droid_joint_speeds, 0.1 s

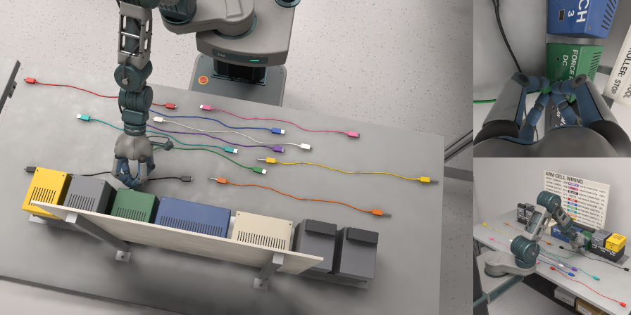R joints 69 -62 31 121 -4 -17 37, 635 -190 58, 71 -1 -71, 51 -68 53, 12, tips 0 -20 157, 10 0 151, 0 10 151, -20 0 156. Torso joints 581. Base. Camera 927 153 1248, -33 -5 -94, -17 98 1

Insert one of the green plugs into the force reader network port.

[0.00, 0.00, 0.00, 0.00, 0.00, 0.00, 0.00, 1.00, 0.000, 0.031, -0.010, -0.042, 0.000, -0.031, 0.000, -0.042, -0.031, 0.031, 0.000, -0.030, 0.000, 0.000, 0.000, 0.00]
